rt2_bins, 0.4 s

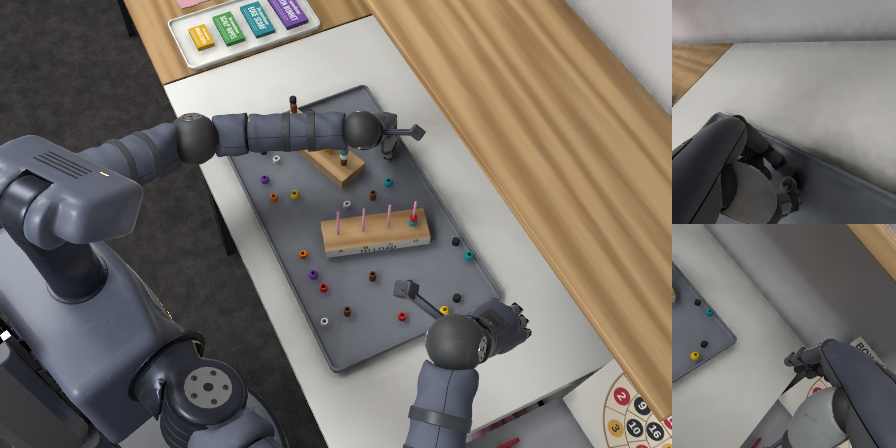R 440 -401 253, 0 0 -100, 100 0 0, 96, tips 15 -12 123, 21 106 124, 4 106 125, -13 107 122, -28 104 102. L 735 55 22, 11 -15 -98, -81 -59 0, 5, tips 15 -31 124, 16 -59 126, 6 -44 74, -10 -40 66, -21 -39 59. Camera -8 -575 1301, 35 38 -85, 73 -68 -1

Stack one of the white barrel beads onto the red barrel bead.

0 128 128 128 128 128 128 0 128 128 128 128 128 128 128 128 128 128 128 128 128 128 128 118 113 158 128 128 117 255 129 126 127 129 130 128 128 128 124 128 128 125 128 127 125
